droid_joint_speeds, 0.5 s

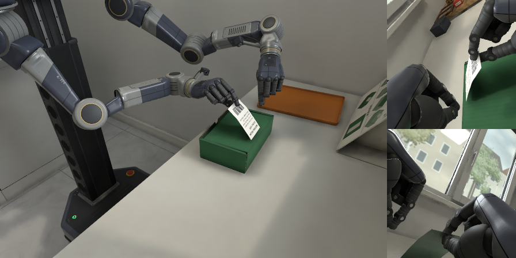R joints -31 41 -48 58 -67 -78 104, 583 144 157, 86 -1 -51, 49 -24 84, 0, tips 17 44 123, 21 53 124, 7 45 62, -10 43 56, -22 42 51. L joints 28 60 -24 49 68 -89 -68, 634 229 145, 9 -19 -98, -41 89 -21, 0, tips 11 -45 123, 17 -51 125, 7 -45 63, -10 -43 56, -22 -42 51. Torso joints 531. Base. Camera 915 -484 565, -50 65 -57, 81 59 -4

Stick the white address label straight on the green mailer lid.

[-0.04, -0.08, -0.03, -0.08, -0.05, -0.05, 0.15, 1.00, 0.002, 0.000, 0.000, 0.001, -0.002, -0.001, 0.000, 0.000, 0.000, 0.000, 0.000, 0.000, 0.000, 0.000, 0.000, -0.02, -0.03, 0.00, 0.00, -0.01, 0.03, 0.00, 0.99, 0.000, 0.000, 0.000, 0.000, 0.000, 0.000, 0.000, 0.000, 0.000, 0.000, 0.000, 0.000, 0.000, 0.000, 0.000, 0.000, 0.000, 0.000, 0.000]
